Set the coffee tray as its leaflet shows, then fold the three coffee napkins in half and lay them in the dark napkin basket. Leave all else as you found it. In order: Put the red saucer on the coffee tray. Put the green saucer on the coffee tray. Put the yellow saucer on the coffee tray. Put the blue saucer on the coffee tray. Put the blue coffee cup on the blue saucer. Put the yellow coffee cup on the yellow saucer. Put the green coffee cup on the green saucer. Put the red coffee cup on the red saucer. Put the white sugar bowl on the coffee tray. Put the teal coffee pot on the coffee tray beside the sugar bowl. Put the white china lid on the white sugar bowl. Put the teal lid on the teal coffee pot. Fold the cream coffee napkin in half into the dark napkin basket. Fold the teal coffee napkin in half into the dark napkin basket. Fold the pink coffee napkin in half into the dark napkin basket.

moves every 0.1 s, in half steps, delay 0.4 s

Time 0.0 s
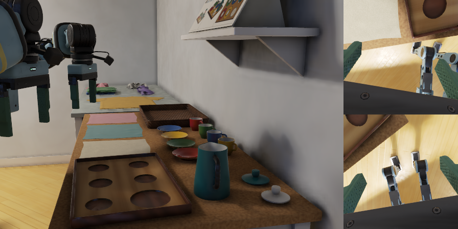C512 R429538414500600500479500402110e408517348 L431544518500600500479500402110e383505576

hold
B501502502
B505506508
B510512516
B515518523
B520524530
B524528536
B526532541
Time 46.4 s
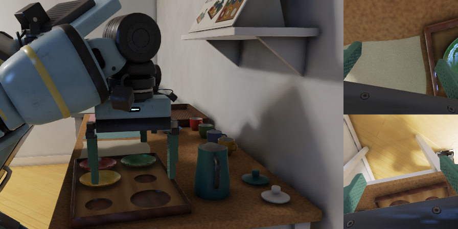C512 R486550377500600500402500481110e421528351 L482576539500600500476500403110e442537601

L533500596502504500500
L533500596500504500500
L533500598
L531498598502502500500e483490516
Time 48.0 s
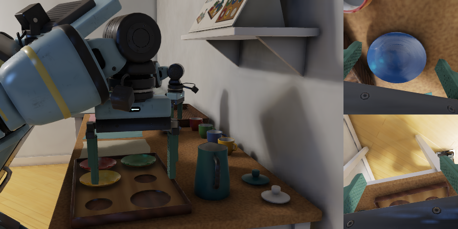C512 R486550377500600500402500481110e422528351 L506581614500600500468500405110e429535616

L492520502
L489508504
L487502505
L489502504
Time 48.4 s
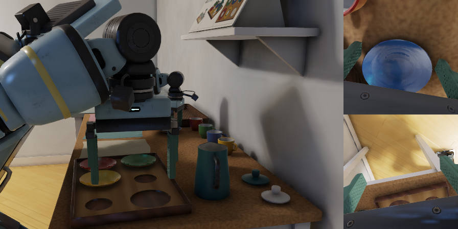C512 R486550377500600500402500481110e422528351 L505589614500600500468500405110e428539616

hold
L498500500
hold
hold
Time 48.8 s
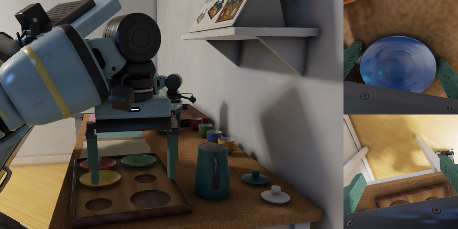C512 R486550377500600500402500481110e422528351 L503590615500600500468500405110e426540618

L500500500500500500493
hold
L500500500500500500493
hold
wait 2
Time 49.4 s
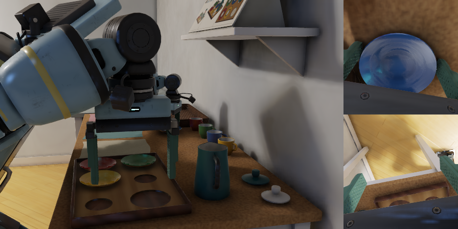C512 R486550377500600500402500481110e422528351 L503590615500600500468500405107e426540619

L500484500
L500466498
L502454498e502472500
L501452496
L499454482
L497460462
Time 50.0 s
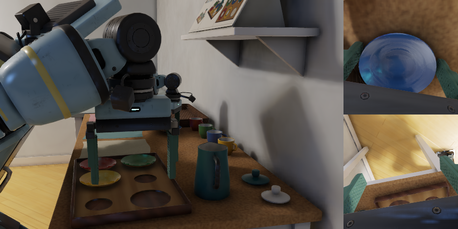C512 R486550377500600500402500481110e422528351 L503588615500600500468500405107e426539619

L497474440500498500500
L494490424
L490498414500498500500
L489500412498496500500
